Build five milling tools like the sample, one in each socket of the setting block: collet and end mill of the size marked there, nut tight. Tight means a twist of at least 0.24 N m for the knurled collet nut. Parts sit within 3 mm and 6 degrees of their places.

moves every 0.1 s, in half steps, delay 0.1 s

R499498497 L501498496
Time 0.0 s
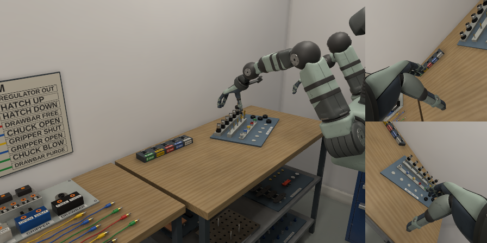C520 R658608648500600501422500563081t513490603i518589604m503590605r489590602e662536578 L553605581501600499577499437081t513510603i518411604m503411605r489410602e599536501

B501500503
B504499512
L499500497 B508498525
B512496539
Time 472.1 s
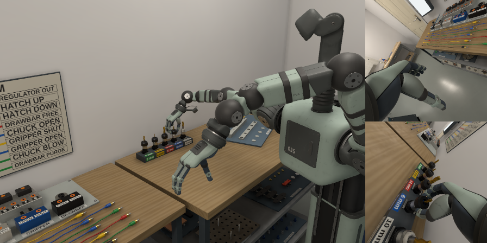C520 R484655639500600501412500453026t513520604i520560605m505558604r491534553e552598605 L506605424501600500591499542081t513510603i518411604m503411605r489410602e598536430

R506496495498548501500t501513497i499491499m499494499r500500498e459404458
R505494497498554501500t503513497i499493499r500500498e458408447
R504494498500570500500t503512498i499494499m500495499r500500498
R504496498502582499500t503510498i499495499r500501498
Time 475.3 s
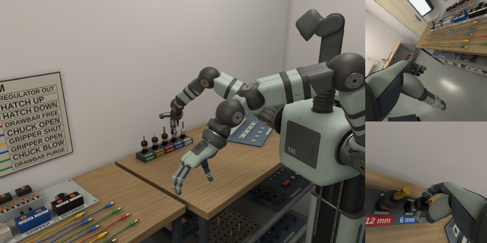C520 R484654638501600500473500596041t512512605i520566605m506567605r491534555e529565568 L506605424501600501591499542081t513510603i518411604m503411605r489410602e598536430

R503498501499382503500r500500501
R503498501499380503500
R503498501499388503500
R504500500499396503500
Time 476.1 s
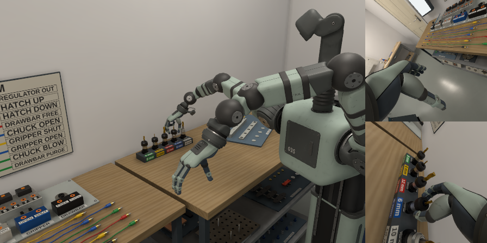C520 R484655638500600500403500477036t512515605i520563605m506564605r491534556e547582599 L506605424501600500591499542081t513510603i518411604m503411605r489410602e598536430

R506498504501458502500t501505499m500498499r500500499
R504496500500482500500t501516496i499493498m499494498r500500498
R504496496500510500500t502523493i499489497m499491497r500500497
R504496496500534500500t502521494i499488497
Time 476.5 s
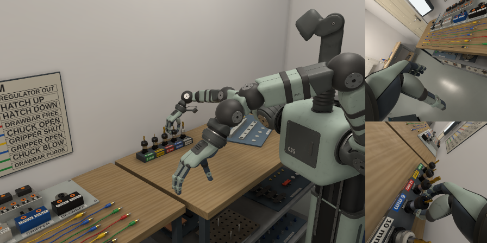C520 R484655639499600500413499450028t513519604i520560605m505559604r491534555e553598605 L506605424501600500591499542081t513510603i518411604m503411605r489410602e598536430

R506496495497548499500t502521493i499486496m500491497r500500498e469416469
R506494495497554499500t503520495i498487497r500500498e454406452
R504494498500566500500t504517496i498490498m500493498r500500498e450406436
R504494498502578499500t504512498i498493499m500496499r500500498
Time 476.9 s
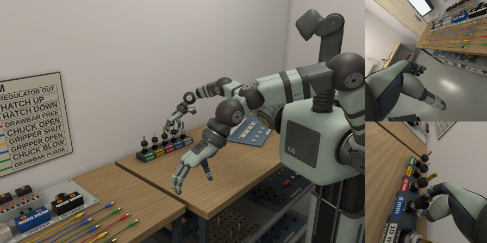C520 R484655639500600500401500484026t510520604i520559605m505558604r491534552e544578596 L506605424501600500591499542081t513510603i518411604m503411605r489410602e598536430

R504494498502590499500t504509499i499495499m500497500r500500498
R504496498502602499500t504506499i499496499m500498500r500501498
R504496498502612499500t503504499m500499500
R503496496501616497500t502503499i500497499r500501499
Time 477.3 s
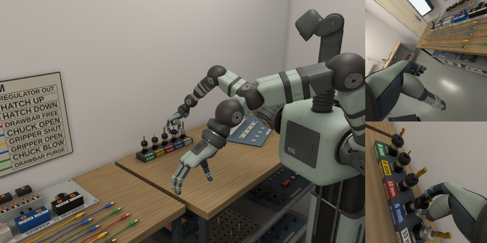C520 R485655639500600500413500549028t512519605i520560606m505558605r491534549e535565578 L506605424501600500591499542081t513510603i518411604m503411605r489410602e598536430

R501496497501618497500t502502500m500500499r500501501
R499496498502620499500t502503499r500500502
R500498500502620499500t502508499i499495499m500498499r500500501
R500498500502620499500t502513497i499493499m500496499r500500499
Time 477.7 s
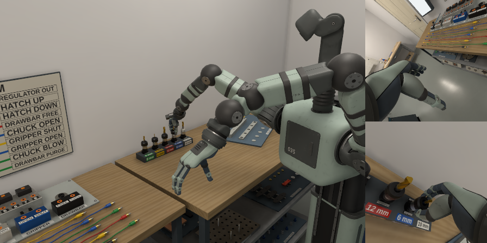C520 R484655639501600500468500595029t512518605i520559605m505559604r491535550e529565568 L506605424501600501591499542081t513510603i518411604m503411605r489410602e598536430

R499498498502618499500t503518495i499491498m500493498
R501498497500604500500t503517496r500501498
R501498497500582500500t503512498i499493499m500495499
R504498498500550500500t501504500i499498500m500498500r500500501
